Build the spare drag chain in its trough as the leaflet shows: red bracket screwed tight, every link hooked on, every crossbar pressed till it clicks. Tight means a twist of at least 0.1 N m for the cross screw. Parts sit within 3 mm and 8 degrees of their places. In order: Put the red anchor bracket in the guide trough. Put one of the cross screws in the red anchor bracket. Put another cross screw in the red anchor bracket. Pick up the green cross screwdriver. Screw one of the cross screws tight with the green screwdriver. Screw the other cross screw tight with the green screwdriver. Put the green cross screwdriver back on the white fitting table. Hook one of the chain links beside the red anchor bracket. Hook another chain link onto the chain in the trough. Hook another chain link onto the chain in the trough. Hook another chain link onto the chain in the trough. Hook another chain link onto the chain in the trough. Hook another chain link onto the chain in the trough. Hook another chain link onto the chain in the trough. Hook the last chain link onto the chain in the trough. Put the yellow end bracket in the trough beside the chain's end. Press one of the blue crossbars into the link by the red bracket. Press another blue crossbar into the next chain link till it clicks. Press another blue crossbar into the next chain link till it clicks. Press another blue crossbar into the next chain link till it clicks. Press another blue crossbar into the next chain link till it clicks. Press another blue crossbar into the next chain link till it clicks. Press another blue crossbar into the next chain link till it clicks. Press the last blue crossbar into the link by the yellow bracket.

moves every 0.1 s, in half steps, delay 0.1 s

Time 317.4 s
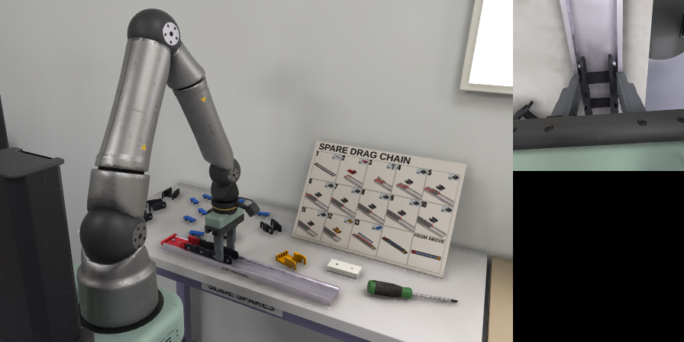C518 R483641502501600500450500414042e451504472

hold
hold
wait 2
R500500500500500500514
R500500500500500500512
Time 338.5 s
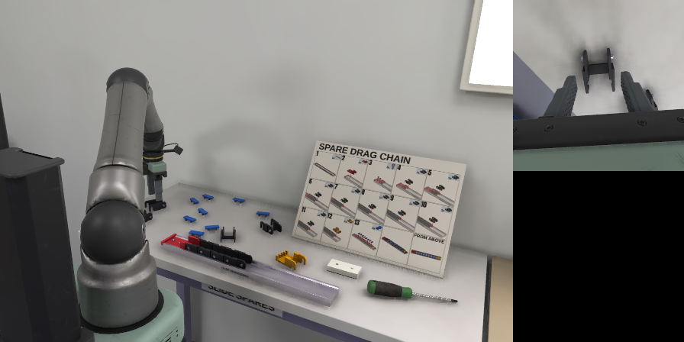C518 R419639588500600500555500417054e426537511

R499516502
R499512502
R500508500
R500504500
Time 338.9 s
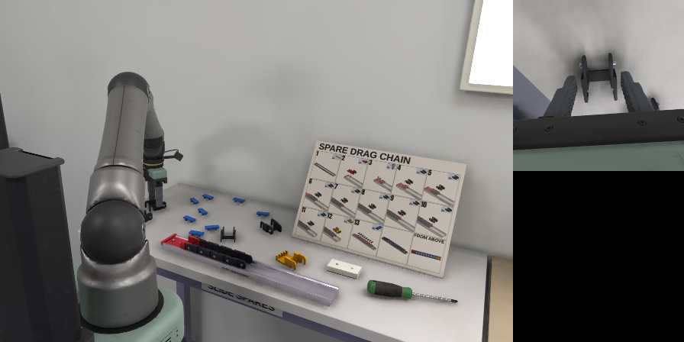C518 R418643589500600500555500417054e426539512

R500502500
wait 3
R500500500500500500460
R500500500500500500460
R500500500500500500460
hold
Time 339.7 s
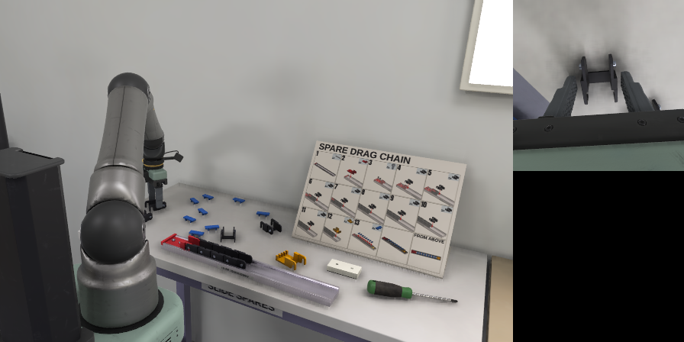C518 R418644589500600500555500417054e426539512

hold
R500500500500500500490
R500500500500500500490
R500500500500500500490
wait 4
R501490498
